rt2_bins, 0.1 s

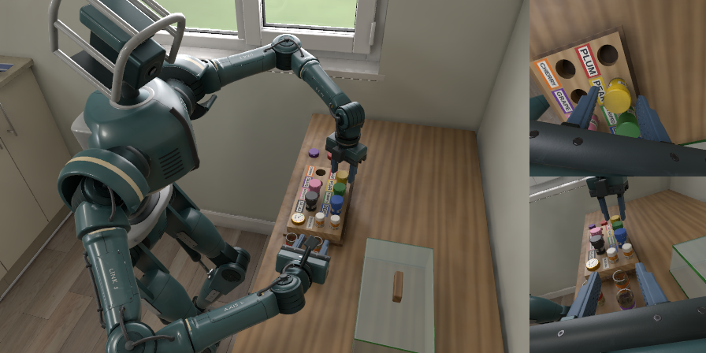R 475 -83 936, 8 94 -34, 100 -8 -1, 48. L 505 228 892, -2 2 -100, 86 -51 -3, 51. Base. Camera 578 -738 1752, -23 71 -67, 96 27 -5

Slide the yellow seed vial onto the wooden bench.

0 130 145 128 128 128 128 143 129 128 128 128 128 128 228 128 128 128
